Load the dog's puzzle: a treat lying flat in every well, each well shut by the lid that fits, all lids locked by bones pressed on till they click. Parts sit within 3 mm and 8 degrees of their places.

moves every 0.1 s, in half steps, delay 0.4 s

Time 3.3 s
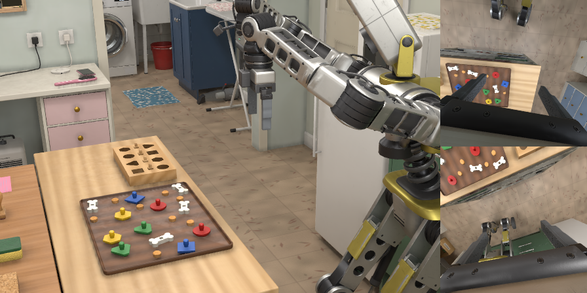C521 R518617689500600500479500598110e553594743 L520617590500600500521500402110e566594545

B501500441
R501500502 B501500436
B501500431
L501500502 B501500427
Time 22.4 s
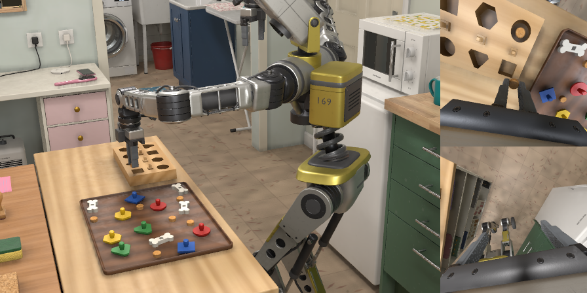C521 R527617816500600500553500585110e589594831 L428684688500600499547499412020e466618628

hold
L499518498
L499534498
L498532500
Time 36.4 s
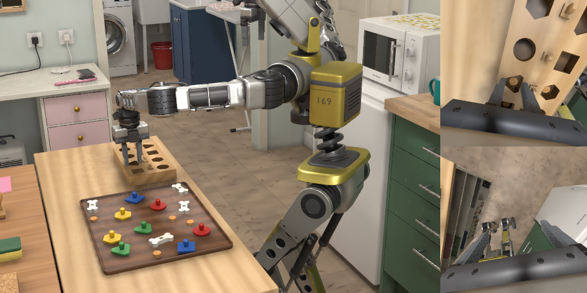C521 R527617816500600500553500585110e590594831 L423691708501600500592499540033e458621647

hold
L517500506500502500467
L538500514
L560502523500504502500
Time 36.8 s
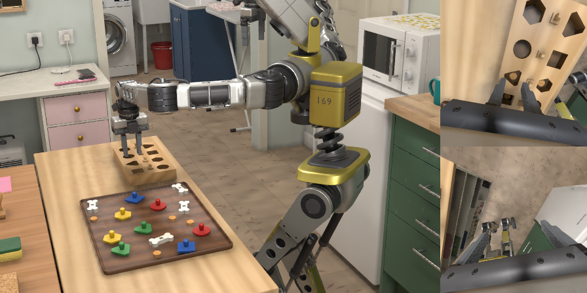C521 R527617816500600500553500585110e590594831 L423684708500600501592500540033e458618646

L571506528498506500500
L564510524498506500500
L549510517500504500500
L527506509
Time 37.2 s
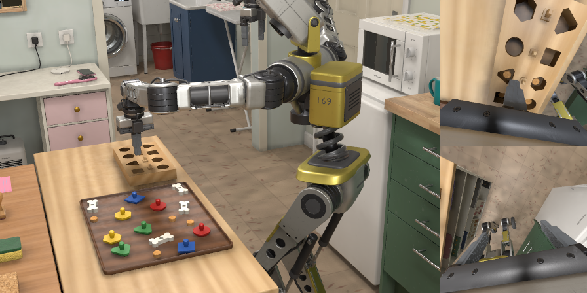C521 R527617816500600500553500585110e589594831 L429684710500600500592500539000e459618645

hold
hold
hold
L500518502
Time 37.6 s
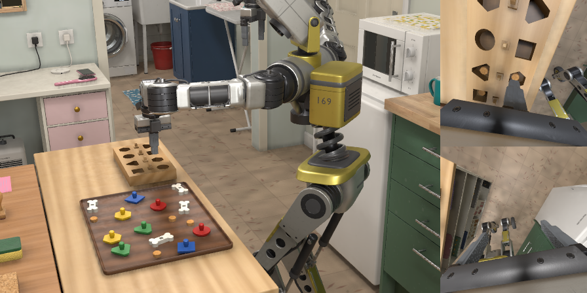C521 R527617816500600500553500585110e589594831 L441686715500600500594501535000e458618646

L501536502500502498500
L500538500
L500530500500500500500
L500520500
L500514500
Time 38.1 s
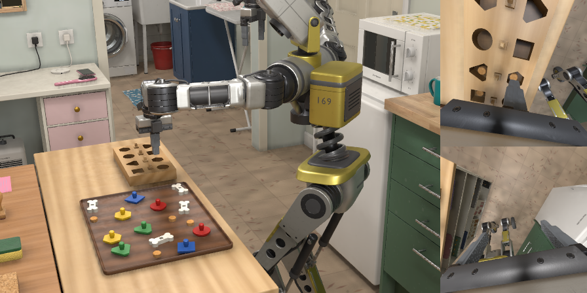C521 R527617816500600500553500585110e589594831 L442687715500600500594500535000e458619646

L501506502e497494503
hold
L505506503
hold
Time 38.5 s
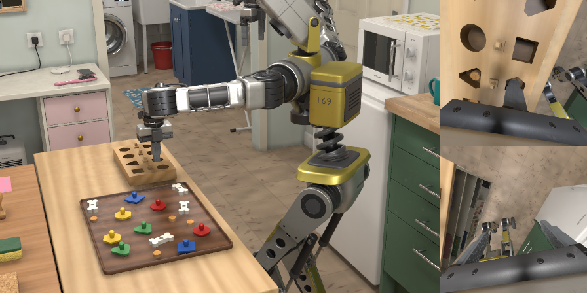C521 R527617816500600500553500585110e590594831 L442694715501600500594500535000e458622647

hold
L504502501
L504488501
L502470500
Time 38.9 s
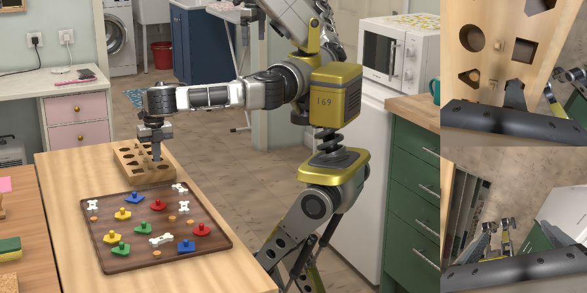C521 R527617816500600500553500585110e589595830 L442694716500600500594500535000e458621648

L500458500
L501456496
L507468481
L512482468
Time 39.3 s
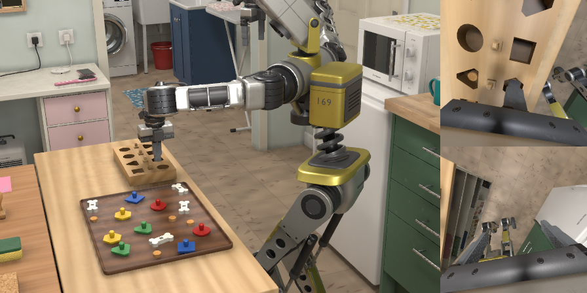C521 R527617816500600500553500585110e589595830 L442693716500600500594500535000e458620648

L508492477
L502496492
hold
hold
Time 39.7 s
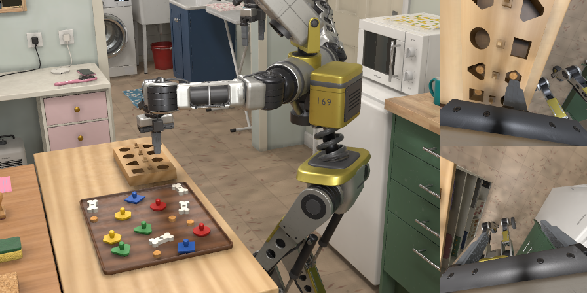C521 R527617816500600500553500585110e589594830 L443685714500600500594500535000e459617645

L491500477500488500533
L480500450500474500500
L468498424500460500500
L458498405500452500500
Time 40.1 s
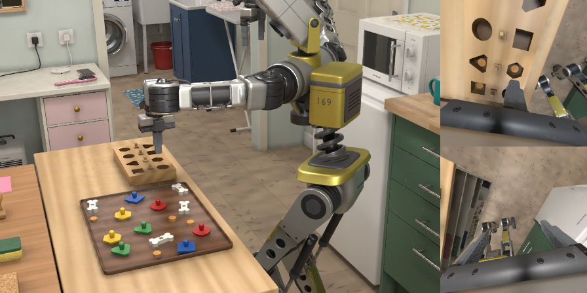C521 R527617816500600500553500585110e589594830 L444684711500600500594500535000e460617642

L452500389500444500500
L451502383500440500500
L450504380498438500500
L450506380498438500500
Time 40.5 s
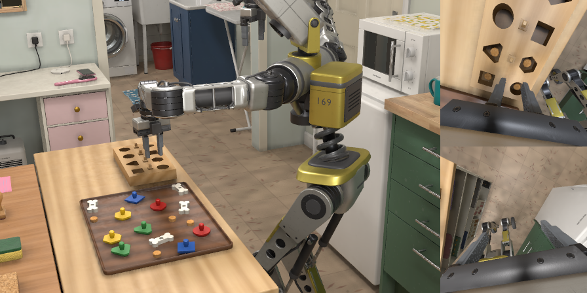C521 R527617816500600500553500585110e589595830 L440684701500600500586500551033e463618634

L450510380498438500500
L449512382500438502500
L449514382500438502500
L449516382498438500500
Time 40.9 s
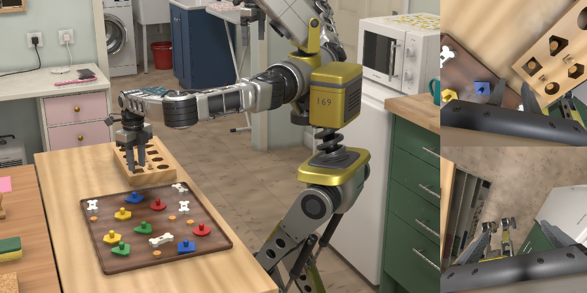C521 R527617816500600500553500585110e589595830 L429684676501600500556499583033e472620619

L450518386498442500500e501498496
L455518398500448502500e495498503
L465514419500458502500e492500506
L473512442498470501500e489502510
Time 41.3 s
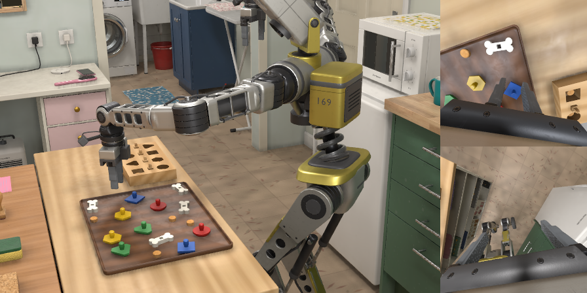C521 R527617816500600500553500585110e589595830 L418686650500600500511499599033e479621612

L485506469498484501500e490502508
Le498500501
L500498500500500500500
hold
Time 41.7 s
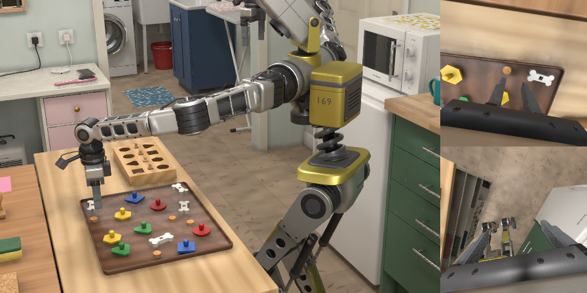C521 R527617816500600500553500585110e589594831 L409690628501600501472500596033e478621613

hold
L498522501
L498540501
L500538500
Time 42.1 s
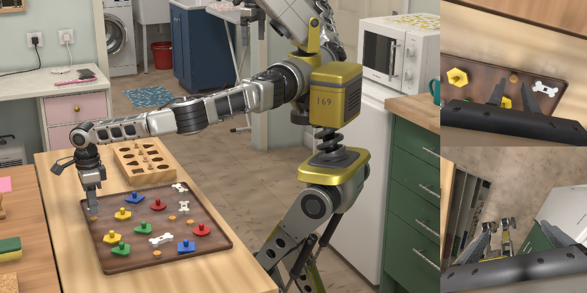C521 R527617816500600500553500585110e589594831 L407691624500600500465500594033e477621614

L500524500
hold
L500502500
hold
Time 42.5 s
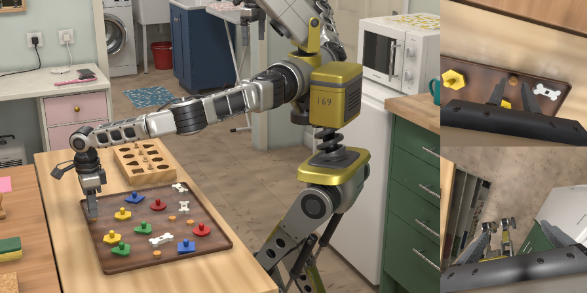C521 R527617816500600500553500585110e589594831 L407694624500600500465500594033e476622615

hold
L500500500500500500483
hold
hold
hold
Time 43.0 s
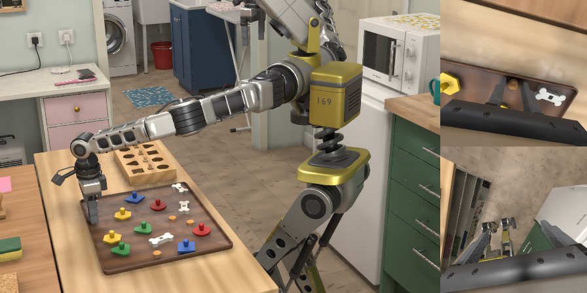C521 R527617816500600500553500585110e589594831 L407698624500600500465500594033e476623616

L500484500
L500456500
L503446513
L504462534
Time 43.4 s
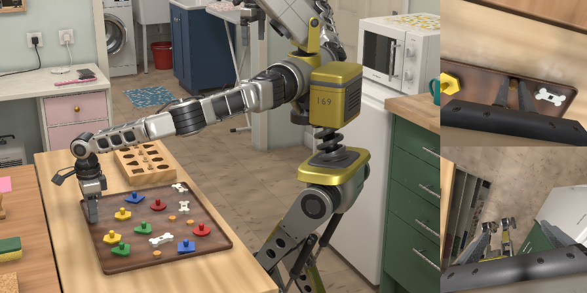C521 R527617816500600500553500585110e589594831 L407698624500600500465500594020e476623616

L505480561500500500500
L509488587
L511486606
Re498500500 L510486616e474488529
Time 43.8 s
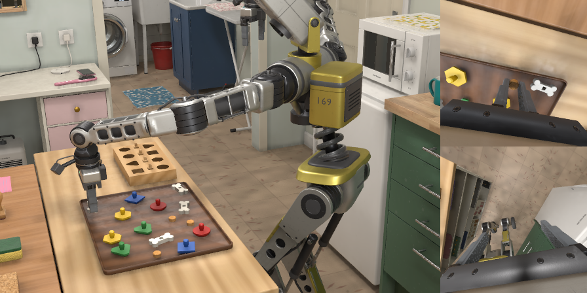C521 R527617816500600500553500585110e589594831 L407690626500600500465500594020e477622614

L512488618
L511488620
L513488621
L513484621
